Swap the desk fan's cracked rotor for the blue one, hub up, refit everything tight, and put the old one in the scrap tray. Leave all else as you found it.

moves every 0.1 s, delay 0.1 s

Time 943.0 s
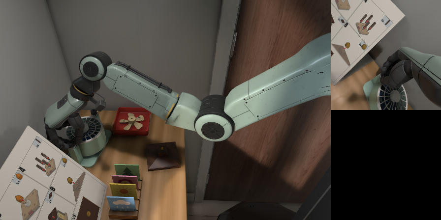C541 R425640375501600499403501474014t519539649i531573650m509572650r487550571e531610366

R500500499500525500500
R500500500501525500500
R500499499501525500500
R500499499500524500500
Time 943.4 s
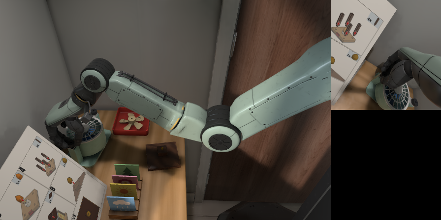C541 R425640374500600498401501512014t519539648i530572650m509572650r487550570e534613360

R500500500500523500500
R500500499500521500500
R500499499500520499500
R500499499500518499500
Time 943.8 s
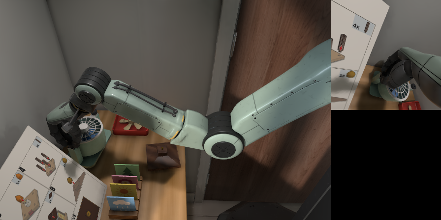C541 R425640374499600497411500546014t519539648i530572650m509572650r487550570e533614355

R500500500500516500500
R500499500500514500500
R500499500501511500500
R500500499501506500500t501505499i500498499m499498499
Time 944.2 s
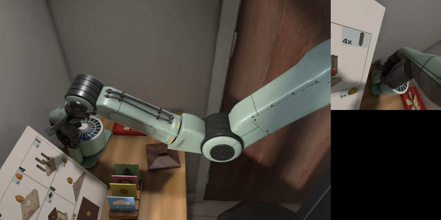C541 R425640374498600497426501567014t520539648i530572650m509572650r487550570e531612352

Rr500500501
R500499500500500499500
Ri500498500r500499502
hold
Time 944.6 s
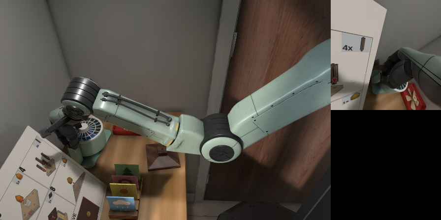C541 R425640374499600498430501571014t519539648i531573650m508572650r487550571e530612351

Rt501503500i500499500m500499500
Rt500501500r500501499
Rt500500499i500500499m500501500
Rt500499500i500501500
Rt500499500i500502500m500501500
Rt500499500m500502500
Rt500497500i500503500m500503500
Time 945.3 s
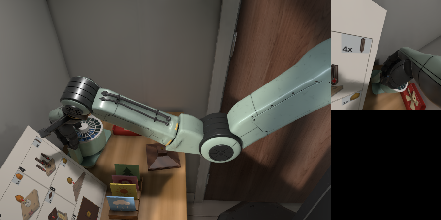C541 R425640374499600498430501571018t519537649i531574650m508573650r487551571e530611351

Rt500496500i500504500m500505500
Rm500505500r500499504
Rr500499506
Rr500499506
Ri500501500r500499504
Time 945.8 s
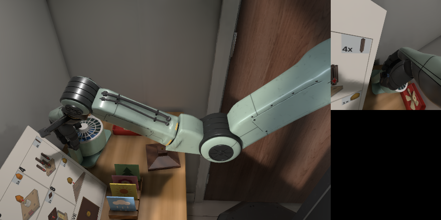C541 R425640374499600498430501571026t519533649i531578650m508579650r487550575e530611352

hold
Rr500499502
hold
R500500500500499500500
R500500500500493500500
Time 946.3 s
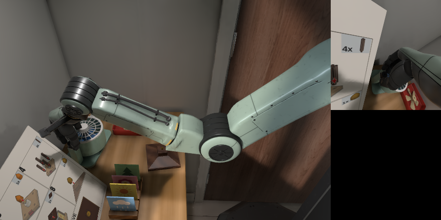C541 R425640374499600498430501571027t519533649i531579650m508579650r487548580e530611351

R500500501500486500500
R501500501500480501500
R500500500500476501500
R500501500500472500500
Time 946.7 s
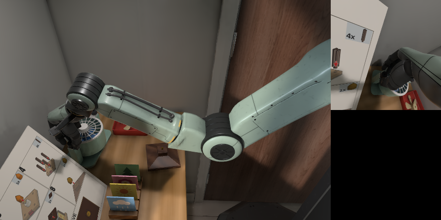C541 R425640374499600498417500556027t519533649i531579650m508579650r487548580e532613354

R500500500499469500500
R500500501499468501500
R500500501499466501500
R501500501499465500500
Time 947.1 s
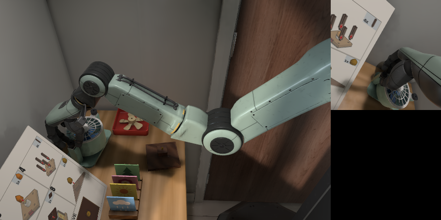C541 R425640374500600498401500513027t519533649i531579650m508579650r487548580e534614360

R501499501500466500500
R501499501499467501500
R500499501499468500500
R500499501499471500500
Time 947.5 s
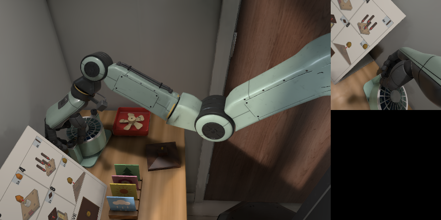C541 R426640375500600498408500462027t519533649i531579650m508579650r487548580e530608368

R500499500499474500500
R500500500500478500500
R500499500501483499500
R500499500501491499500
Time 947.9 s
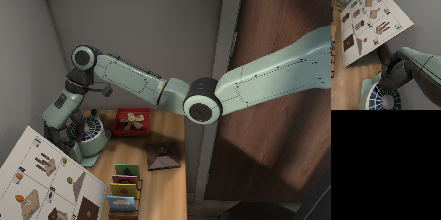C541 R425640375501600499431500428027t519533649i531579650m508579650r487548580e522598373

hold
hold
R499500500t501502500i500499500m500498500
R498501500t501505500i500495500m500495500
